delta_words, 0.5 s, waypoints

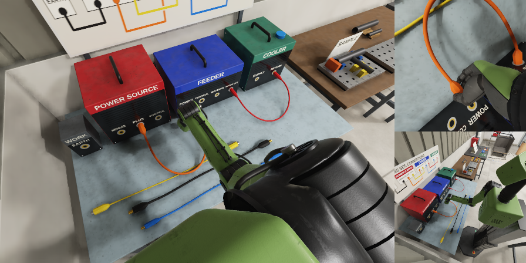R -13 723 515, 37 58 72, -64 73 -25, 20, tips 17 30 124, 25 65 125, 8 64 125, -10 43 56. Base. Head -33 58. Camera 800, 0 85 53, 100 0 0

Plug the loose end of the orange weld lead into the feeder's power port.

R left 11 away 19 tipnear 2 ccw 1 tipright 1 close 15t504537483i496482493m498482492r500500500 B500500500
